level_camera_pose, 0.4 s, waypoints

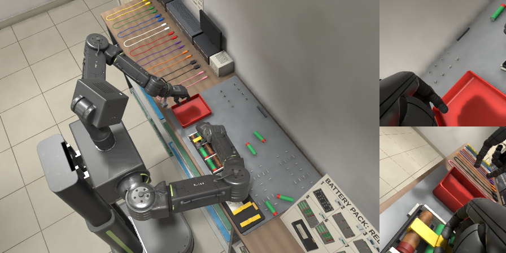R -41 1342 763, -2 100 4, -48 -4 87, 5, tips 14 26 90, 15 50 92, 6 36 55, -8 33 50, -18 34 45. L -121 1269 913, 9 99 4, -92 10 -38, 12, tips 13 -22 105, 13 -57 106, 6 -37 62, -8 -34 55, -18 -33 50. Base. Camera 1370, -6 85 52, 100 7 0
R490835441498600504452496587005t500500500i500500500m500500500r500500500l500500500 L470817478509599504408510462012t500500500i500500500m500500500r500500500l500500500 B500500500

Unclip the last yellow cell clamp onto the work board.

R490835441498600504452496587000t501513495i503487492m500500498r500500498l500501498 Li501500500r500499500
